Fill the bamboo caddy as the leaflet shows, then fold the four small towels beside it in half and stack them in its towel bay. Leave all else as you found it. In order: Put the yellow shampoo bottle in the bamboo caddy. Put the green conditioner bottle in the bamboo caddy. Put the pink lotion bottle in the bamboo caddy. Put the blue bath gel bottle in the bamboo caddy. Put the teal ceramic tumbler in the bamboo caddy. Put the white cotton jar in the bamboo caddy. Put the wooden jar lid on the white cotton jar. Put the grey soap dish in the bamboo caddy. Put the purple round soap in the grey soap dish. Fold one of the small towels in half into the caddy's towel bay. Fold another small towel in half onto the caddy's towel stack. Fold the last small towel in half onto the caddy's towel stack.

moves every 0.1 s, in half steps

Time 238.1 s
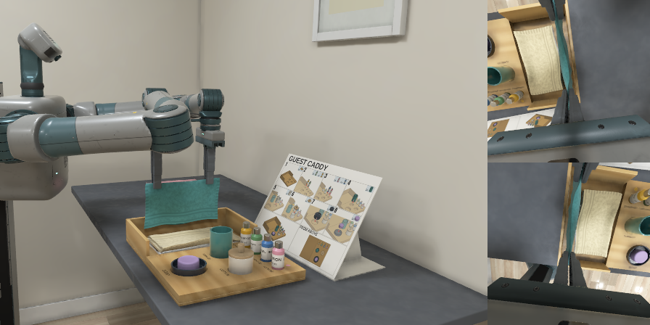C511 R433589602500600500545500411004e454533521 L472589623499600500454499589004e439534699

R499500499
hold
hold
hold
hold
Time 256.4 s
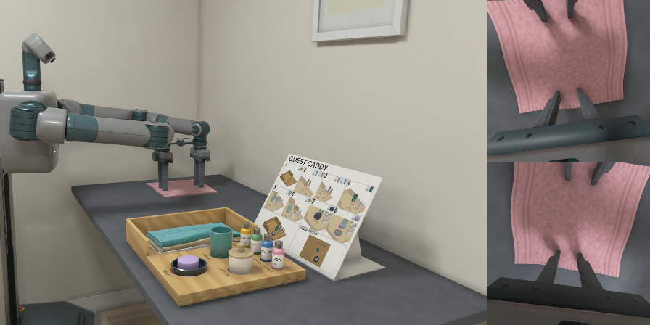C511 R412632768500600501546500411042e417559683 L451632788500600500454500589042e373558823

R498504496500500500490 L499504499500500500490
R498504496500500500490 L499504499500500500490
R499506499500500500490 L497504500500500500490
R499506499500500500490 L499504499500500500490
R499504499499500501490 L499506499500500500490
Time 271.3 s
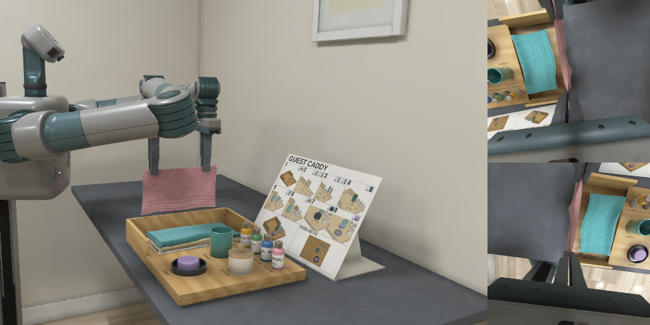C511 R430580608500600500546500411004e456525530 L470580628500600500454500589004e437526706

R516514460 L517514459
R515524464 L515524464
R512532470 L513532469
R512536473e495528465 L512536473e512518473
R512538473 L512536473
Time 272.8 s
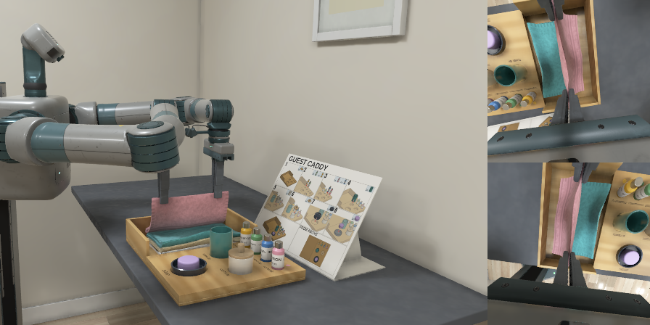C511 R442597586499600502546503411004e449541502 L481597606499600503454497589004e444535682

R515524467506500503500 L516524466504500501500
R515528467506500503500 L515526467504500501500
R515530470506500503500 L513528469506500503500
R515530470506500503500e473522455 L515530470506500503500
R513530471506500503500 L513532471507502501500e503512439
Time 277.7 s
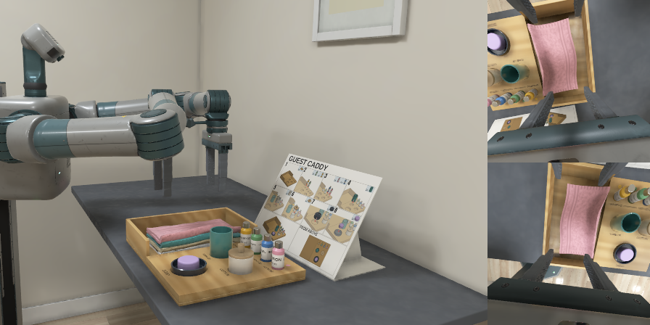C511 R439589591501600500545500411076e451534508 L478589611501600500454501589076e443530688

R455468576501500501511e524468588 L455468576500500503511
R454472578 L454474578
R451476578501500501511 L453476579500500500511
R451478578 L451480578e470488579
R451480578500500500510 L451478578500500500510
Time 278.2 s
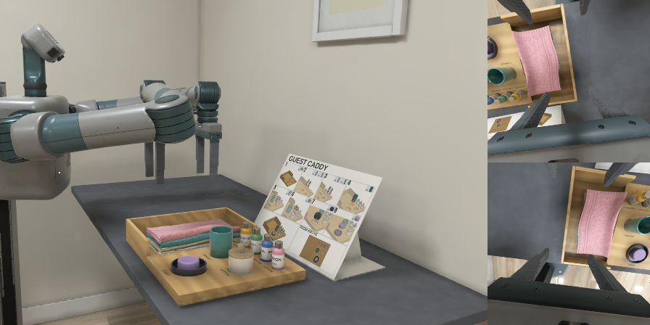C511 R430583606500600500545500411098e455527527 L470583627501600499454501589098e438528705

R451480578 L451480578
R453478576500500500511 L453478576500500503511
R453478576 L453478576
R455480571501498501506 L457480572501500501506
R461484562e495480572 L461484562
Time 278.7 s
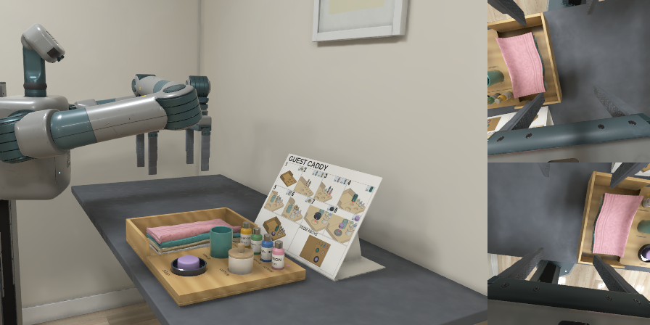C511 R421579622500600500545500411125e457522547 L460579643501600499454501589125e430526721

R469488548 L469486548
R478490532500500500500 L477490530501500501503
R486494517 L486494517
hold
hold
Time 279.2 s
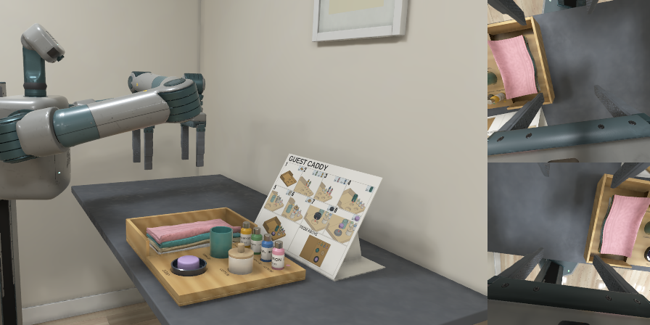C511 R417578630500600499546500411125e456519555 L456578650500600500454500589128e426526727

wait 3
R497498497
R498498496 L498498496
hold
R498498496
hold
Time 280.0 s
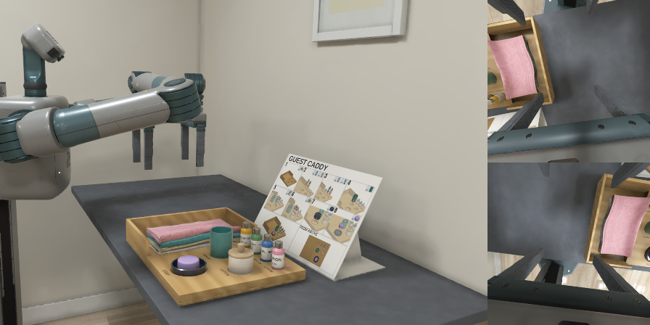C511 R417577629500600500546500411125e456519555 L456578650500600500454500589128e426526727

hold
hold
hold
hold
hold
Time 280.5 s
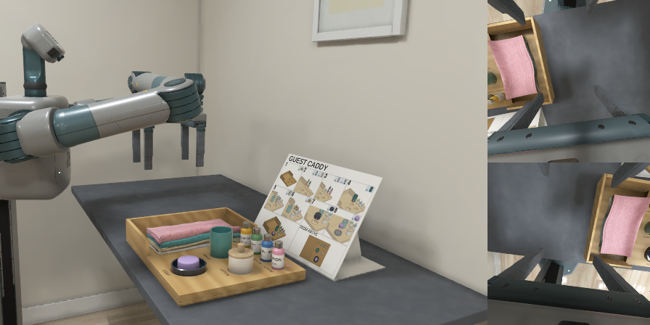C511 R417577629500600500546500411125e456519555 L456578650500600500454500589128e426526727

hold
hold
hold
hold
hold
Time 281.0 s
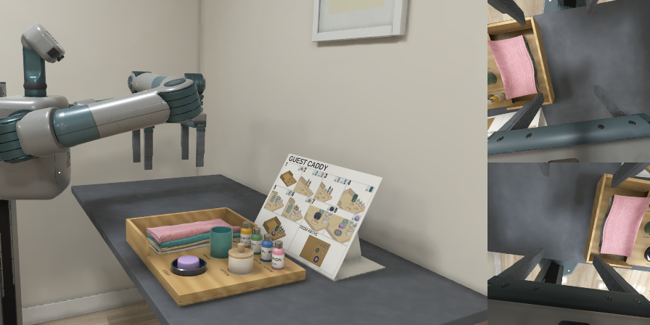C511 R417577629500600500546500411125e456519555 L456578650500600500454500589128e426526727

done
